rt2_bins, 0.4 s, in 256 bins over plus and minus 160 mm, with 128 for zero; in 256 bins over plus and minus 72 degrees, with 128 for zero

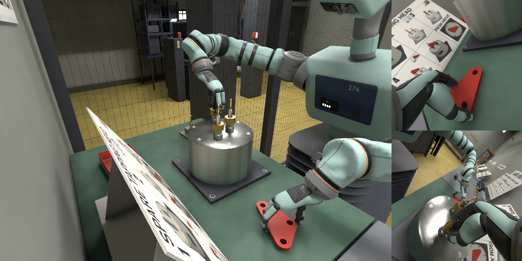R 518 -152 189, 0 -1 -100, 1 100 -1, 23, tips 14 22 104, 18 58 105, 3 58 105. L 527 160 17, -1 -3 -100, -94 34 0, 64, tips 13 -3 105, 18 -79 105, 4 -79 106. Base. Camera 848 386 429, -39 -81 -44, -89 45 -3

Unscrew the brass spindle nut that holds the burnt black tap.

0 128 128 129 129 128 147 173 128 116 131 128 137 130 128 133 129 128 128 128 128 128 128 102 128 128 128 128 128 128 128 128 128 128 128 128
